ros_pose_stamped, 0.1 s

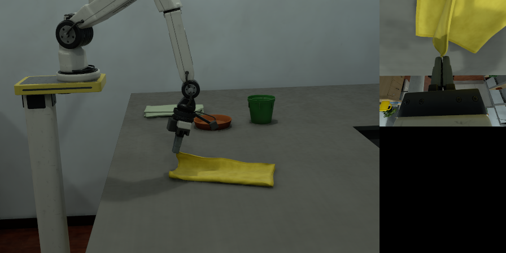R 408 -140 66, -27 -6 -96, 20 -98 0, 1. Camera 396 -1712 571, 3 96 -27, 100 -4 -3
pose: {position: {x: 0.4080, y: -0.1405, z: 0.0659}, orientation: {x: 0.985, y: 0.102, z: -0.137, w: 0.017}}
gripper: {position: 0.0011}

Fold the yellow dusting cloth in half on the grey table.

pose: {position: {x: 0.4094, y: -0.1575, z: 0.0867}, orientation: {x: 0.985, y: 0.102, z: -0.138, w: 0.016}}
gripper: {position: 0.0000}
